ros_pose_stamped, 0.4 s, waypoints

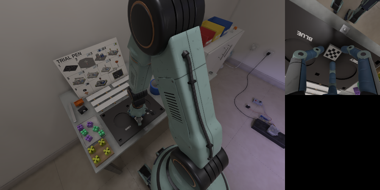R 299 -22 43, -1 1 -100, 0 100 1, 52, tips 0 -34 147, 29 17 146, -30 17 147. Base. Camera 31 163 710, 46 -38 -80, -63 -78 0
pose: {position: {x: 0.2991, y: -0.0224, z: 0.0426}, orientation: {x: 0.001, y: -1.000, z: -0.005, w: 0.004}}
gripper: {position: 0.0522}
thumb: {thumb_x: 0.0000, thumb_y: -0.0339, thumb_z: 0.1468}
index: {index_x: 0.0294, index_y: 0.0173, index_z: 0.1463}
middle: {middle_x: -0.0296, middle_y: 0.0173, middle_z: 0.1470}
base: {forward: 0.0000, left: 0.0000, turn_left: 0.000}

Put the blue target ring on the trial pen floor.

pose: {position: {x: 0.3177, y: -0.0657, z: 0.0823}, orientation: {x: 0.001, y: -1.000, z: -0.005, w: 0.004}}
gripper: {position: 0.1198}
thumb: {thumb_x: 0.0000, thumb_y: -0.0691, thumb_z: 0.1469}
index: {index_x: 0.0599, index_y: 0.0341, index_z: 0.1466}
middle: {middle_x: -0.0600, middle_y: 0.0341, middle_z: 0.1471}
base: {forward: -0.0001, left: 0.0001, turn_left: 0.000}
